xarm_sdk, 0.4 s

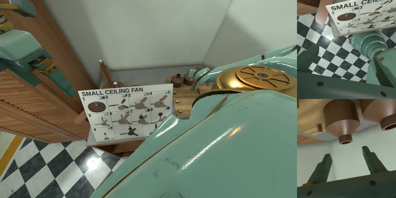R 261 -668 938, 44 -71 -55, 85 53 0, 64. L 404 -4 1208, 0 0 -100, -89 -46 0, 110. Base. Head -46 54. Camera 106 -52 1393, 40 -42 -81, -72 -70 0
right.set_servo_cartesian([260.8, -667.6, 937.6, 180.0, 56.8, 121.7])
right.set_gripper_position(498)
left.set_servo_cartesian([403.9, -3.7, 1208.1, -179.9, 0.0, -62.9])
left.set_gripper_position(850)
base.move(0.0, 0.0, 0.0)
head.move(-45.8, 54.5)

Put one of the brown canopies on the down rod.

right.set_servo_cartesian([267.7, -678.0, 925.3, 179.9, 56.7, 121.7])
left.set_servo_cartesian([404.0, -3.8, 1208.0, -180.0, 0.0, -62.9])
